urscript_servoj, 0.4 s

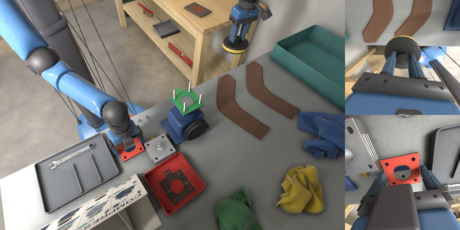R joints 4 12 77 0 -90 23, 505 -244 880, -1 0 -100, -46 -89 0, 94. L joints 8 49 56 0 -105 135, 688 298 1107, 0 0 -100, -60 -80 0, 36. Torso joints 829. Base. Camera 830 -452 1589, -29 49 -82, 86 51 0
servoj([0.0680, 0.2052, 1.3515, 0.0015, -1.5628, 0.4090]) # right
rq_move(0) # right
servoj([0.1362, 0.8537, 0.9851, 0.0033, -1.8384, 2.3572]) # left
rq_move(157) # left
set_torso([0.829])
set_base([0.000, 0.000, 0.0000])

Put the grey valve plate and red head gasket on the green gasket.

servoj([0.0681, 0.2088, 1.3239, 0.0011, -1.5383, 0.4090]) # right
servoj([0.1361, 0.8528, 0.9882, 0.0033, -1.8404, 2.3573]) # left
rq_move(255) # left
set_base([0.000, 0.000, 0.0001])
